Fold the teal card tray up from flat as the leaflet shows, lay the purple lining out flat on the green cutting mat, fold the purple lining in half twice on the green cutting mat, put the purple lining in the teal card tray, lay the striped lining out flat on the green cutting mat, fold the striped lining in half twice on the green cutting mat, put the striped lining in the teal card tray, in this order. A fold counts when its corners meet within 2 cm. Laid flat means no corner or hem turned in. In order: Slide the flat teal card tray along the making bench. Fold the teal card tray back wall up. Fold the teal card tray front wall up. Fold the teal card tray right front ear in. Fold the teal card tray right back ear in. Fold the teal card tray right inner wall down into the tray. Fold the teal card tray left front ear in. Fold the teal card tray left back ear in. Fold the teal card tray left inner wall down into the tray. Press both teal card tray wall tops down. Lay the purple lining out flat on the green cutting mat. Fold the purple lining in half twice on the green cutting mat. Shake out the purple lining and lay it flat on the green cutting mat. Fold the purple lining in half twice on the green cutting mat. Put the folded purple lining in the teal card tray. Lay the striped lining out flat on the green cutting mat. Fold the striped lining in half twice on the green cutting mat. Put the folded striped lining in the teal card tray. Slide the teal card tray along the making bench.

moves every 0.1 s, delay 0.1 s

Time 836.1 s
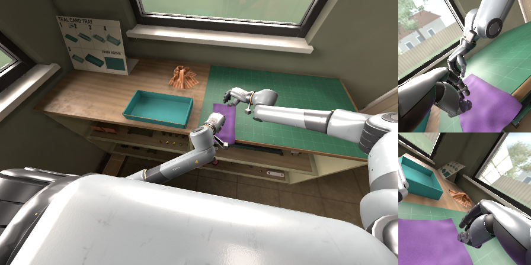C560 R542644378469592523443462573009t516534624i525559625m506560624r486560621e606564283 L527643340523592531466537414010t517467623i525440625m506441624r486440621e431621259 E510560

Re498490505
Re497488506
R500500499500500500500t500497500i500503500m500502501r500502500 Lt500504500i500496500m500495500r500496500
R502498494500501501500t500492500i501508500m500508501r499508500 L498499497501499499500t500509500i501490500m500490500r499491500
R505496488500503503500t500487500i501513500m500513500r499509500 L496499494503499498500t500514500i501485500m500485500r499485500
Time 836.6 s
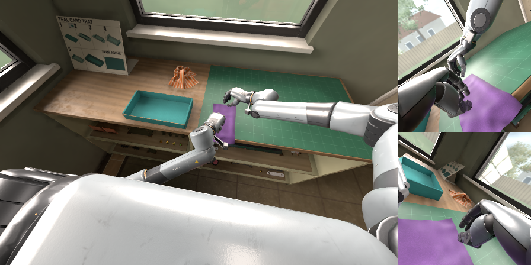C560 R542644378468592523443462573011t516533624i525561625m506561625r486561621e606560284 L527643339523592531466538414014t517468623i525439625m506438624r486438621e431621259 E510560

R511494482501505504500t500484500i502516500m500515500r499513500 L495499492504499497500t500515500i501485500m500486500r499489500
R515492480502508504500m500512500r499511500 L494499490505499496500m500490500r499490500
R517491477502510505500r499509500 L492498488506499494500
R517491474501511507500 L491499487507499494500
R514491472502511507500 L491500486507499494500
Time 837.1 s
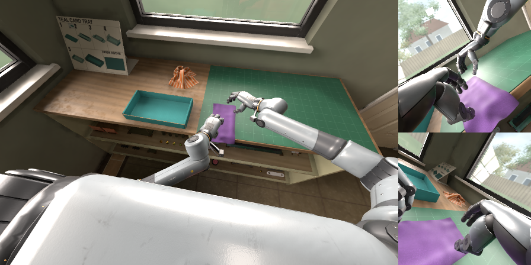C560 R548640368465589529456457579045t516516624i526578625m506578625r485577621e614582262 L523642335529587540471548417046t517484623i526422625m506422624r485422621e427621250 E510560

R512493470502510507500 L491500486507499494500e491496474
R507496469504510507500 L491500486507499494500
R502499468507510506500 L492500487507499494500
R498502467508510505500 L492500489507498494500
R495502467508510505500 L493502489507499495500
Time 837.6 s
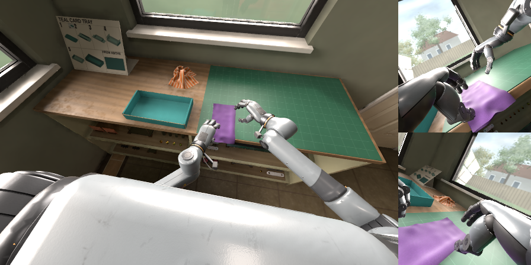C560 R553637351462582543477446581046t516516624i526578625m506579625r485578621e611600233 L519642328537577551478561424047t517485623i526422625m506421624r485422621e423619235 E510560

R494503467508509505500 L495504489508499496500
R493503467508509505500 L496506490508500496500e489495499
R493504468508510505500 L497506491508500496500
R492505469508510504500 L497506491508500496500
R491508471509508502500 L497505491508500496500
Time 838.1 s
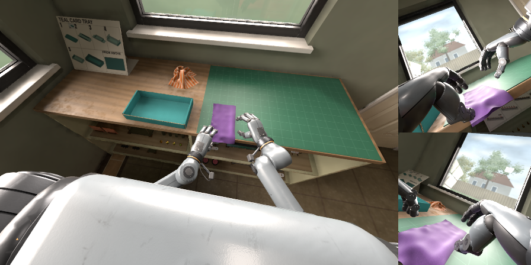C560 R550638334465571561497434575046t516516624i526578625m506579625r485578621e587613203 L517644322541566563485573433047t517485623i526422625m506421624r485422621e418616232 E510560

R489510472511507500500 L496506491508500496500
R488512473511507500500 L497506492508499496500
R488514475511507500500 L498508493508499496500
R489515478511506500500 L499509494509500497500
R489516480511506499500e478495491 L500511496509500498500
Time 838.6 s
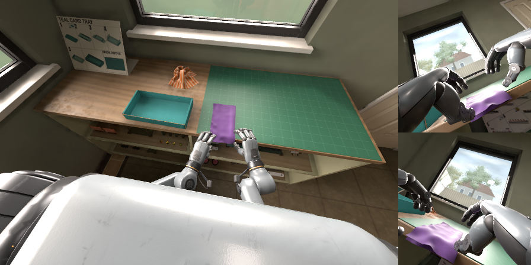C560 R545644320475557578507420560046t516516624i526578625m506579625r485579621e561611186 L515647318545552573491584446047t517485623i526422625m506421624r485422621e413615239 E510560

R491518485512504499500 L500513499508500498500
R494519489512503499500 L501515500508500498500
R495519495511501499500 L502515502508500499500
R496518498509500499500 L502513502507500499500
R498515501507500499500 L501511502505500499500e509504504
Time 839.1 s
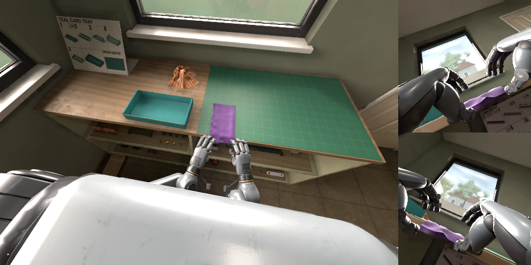C560 R541653314481539590508409541046t516516624i526578625m506579625r485579621e555612186 L516654318547538580494591460047t517485623i526422625m506421624r485422621e417617246 E510560

R499511501505500499500 L501508501503500500500
R499506500
R500502500
hold
hold
R500500503t500498500i500501500m500501500r500501500e507501502 L500501503t500503500i500497500m500497500r500496500
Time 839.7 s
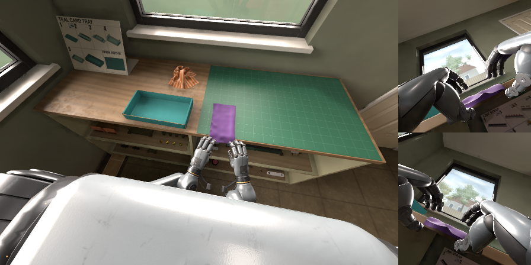C560 R541657315481534592507407536046t516516624i526578625m506579625r485579621e556614190 L516656318547535581494593464047t517485623i526422625m506421624r485422621e420618247 E510560

R500501506t500493500i501507500m500506500r499507500 L501501506t500508500i501492500m500492500r499492500
R501502509t501492500i501508500m500507500r499508500e508503508 L503502509m500493500
R501503512 L504503511
R502502514i500502500e510505512 L504502514
R503502516e513506513 L504501516
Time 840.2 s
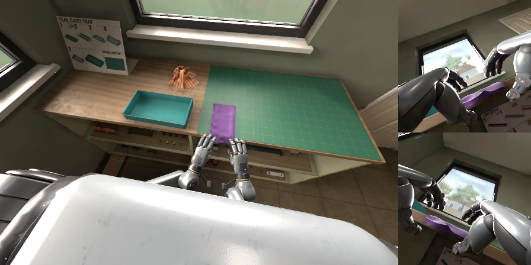C560 R541658319481534592507407536061t517508624i527586625m506585625r484586621e560617195 L517658323547535581494593464062t517492623i527414625m506414624r484414621e422619251 E510560

R503501515 L504501515
R502500513 L503501513
R501500510 L502500510
R501500507 L501500506
L500500503
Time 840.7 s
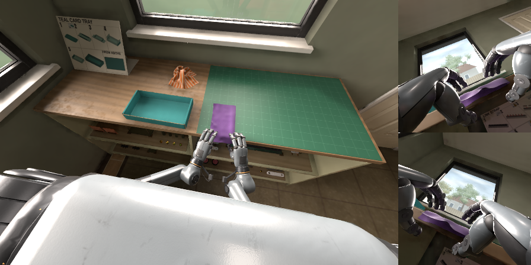C560 R542658326481534592507407536062t517507624i527586625m506586625r484586621e563618200 L519658329547535581494593464062t517493623i527414625m506414624r484414621e424620254 E510560

L500500501
hold
hold
R500503500 L500504500
R500507500 L500507500
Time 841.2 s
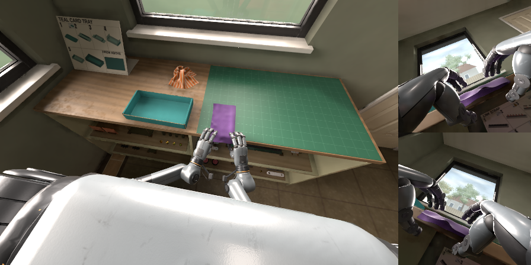C560 R543658326481534592507407536062t517507624i527586625m506586625r484586621e563619200 L519658330547535581494593464062t517493623i527414625m506414624r484414621e425620255 E510560

R500508500 L500508500
R500507501 L500507500
R500505500 L500505500
L500503500
R500501500
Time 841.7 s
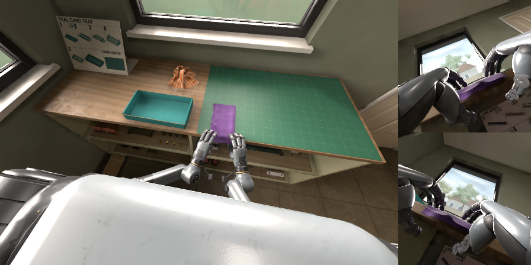C560 R543662327481534592507407536062t517507624i527586625m506586625r484586621e563619202 L519662330547535581494593464063t517493623i527414625m506414624r484414621e427620256 E510560

hold
R500500501 L501500501
R500500502 L501500502
R500500502 L501500503
R501500502 L500500504
R501500502 L500500504
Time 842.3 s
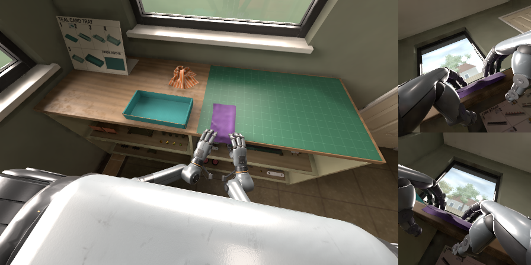C560 R543662327481534592507407536062t517507624i527586625m506586625r484586621e563620203 L519662331547535581494593464063t517493623i527414625m506413624r484414621e427620256 E510560

R501500503 L501500504
L501500504m500501501
R500500502 L500500503
hold
hold
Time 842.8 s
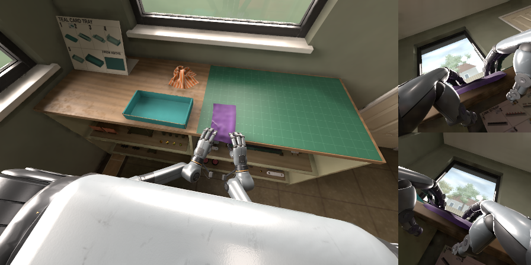C560 R543662328481534592507407536062t517507624i527586625m506586625r484586621e563620204 L519662333547535581494593464063t517493623i527414625m506414625r484414621e427620257 E510560

hold
R500495500 L500496500
R500491500 L500492500m500501499
R500490498 L500490499m500500499
R500491497 L500491497
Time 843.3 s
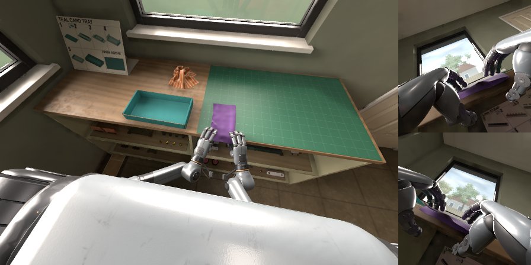C560 R543659328481534592507407536062t517507624i527586625m506586625r484586621e563619203 L519660333547535581494593463062t517493623i527414625m506415625r484414621e426620257 E510560

R500495498 L500494498
hold
hold
hold
R500499498t500504500i500495500m500494500r501494500 L499499498t500493500i499506500m500506500r501506500
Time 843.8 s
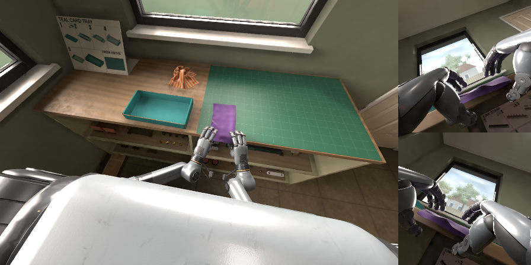C560 R543658328481534592507407536062t517507624i527586625m506586625r484586621e563619201 L519658332547535581494593464063t517493623i527414625m506414624r484414621e425620256 E510560

R500499497t500510500i499489500m500489500r501489500 L499498496t500487500i499511500m500511500r501511500
R500499496i499489500m500488500r501488500 L498499495i499512500m500512500r501512500
R501498496t500509500i500495500m500494500r500495500 L498499495t500496500i500501500m500501500r500505500
R501498496t500503500i500496500m500497500r500497500 L498498495t500492499i500504499m500501499r500503500
R501499496t500503500r500498500 L498498495t501487498i500506499m500502499
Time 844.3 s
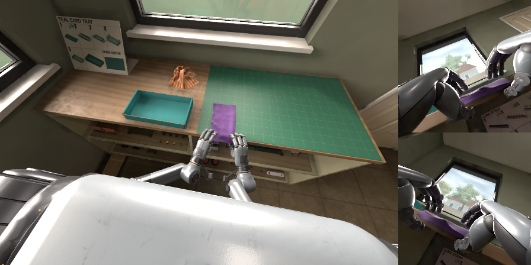C560 R543657326481534592507407536039t517518624i526575625m506574625r485575621e563618199 L518657330547535581494593463042t517481623i526423625m506423624r485425621e423619255 E510560

Rt500501499i500496499m500498499 Lt500501500i500502500m500502500
R500500499t500502500i500499500m500500499 Lt500502501i500500501m500500501r500504500
L500500500t499506501m500501501r500501500
Ri500501500
Lt500501500r500498500
hold
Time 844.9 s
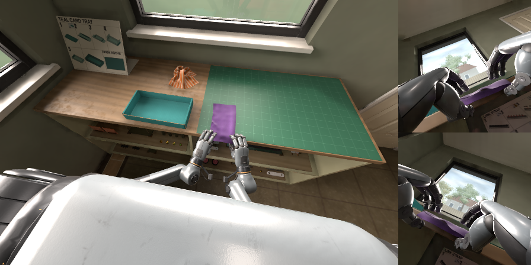C560 R543657325481534592507407536036t517520624i526573625m506574624r485573621e563618199 L518657329547535581494593464037t517479623i526426625m506426625r485427621e423619254 E510560

R500499501 L500499501
R500498502 L500498502
R500497502 L500497502
R500497500 L500496500
R500496499 L500495499
R500494499 L500494498e498500495
